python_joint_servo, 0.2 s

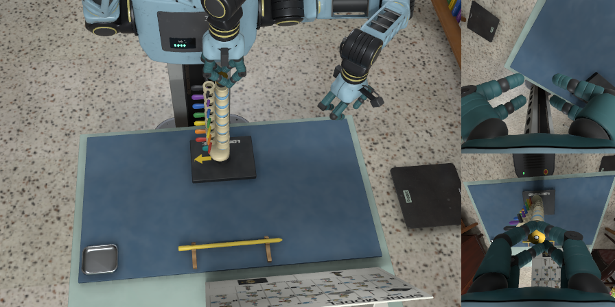R joints 156 -6 -123 64 -16 99 145, 375 50 360, -2 -2 -100, 4 100 -2, 0, tips 19 -8 131, 19 4 129, -19 13 132, -19 4 124. L joints 144 84 -121 122 -73 107 -16, 356 348 179, 0 0 -100, 57 -82 0, 35, tips 18 25 110, 19 -25 110, -19 -25 109, -19 25 109. Torso joints 614. Base. Camera 1106 1 1219, -53 5 -85, 8 100 1
right.servo_j([2.729, -0.107, -2.148, 1.112, -0.288, 1.731, 2.538])
right.gripper.move(0.000)
right.move_thumb(0.019, -0.008, 0.131)
right.move_index(0.019, 0.004, 0.129)
right.move_middle(-0.019, 0.013, 0.132)
right.move_ring(-0.019, 0.004, 0.124)
left.servo_j([2.520, 1.462, -2.115, 2.130, -1.274, 1.860, -0.277])
left.gripper.move(0.035)
left.move_thumb(0.018, 0.025, 0.110)
left.move_index(0.019, -0.025, 0.110)
left.move_middle(-0.019, -0.025, 0.109)
left.move_ring(-0.019, 0.025, 0.109)
torso.move(0.614)
base.move(0.000, 0.000, 0.000)

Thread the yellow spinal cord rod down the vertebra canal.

right.servo_j([2.732, -0.099, -2.148, 1.126, -0.290, 1.727, 2.534])
right.gripper.move(0.015)
right.move_thumb(0.019, -0.017, 0.131)
right.move_index(0.019, 0.017, 0.131)
right.move_middle(-0.019, 0.017, 0.131)
right.move_ring(-0.019, -0.017, 0.131)
left.servo_j([2.521, 1.461, -2.114, 2.132, -1.272, 1.861, -0.274])
left.move_thumb(0.019, 0.025, 0.110)
left.move_index(0.019, -0.025, 0.109)
left.move_middle(-0.019, -0.025, 0.110)
left.move_ring(-0.019, 0.024, 0.109)
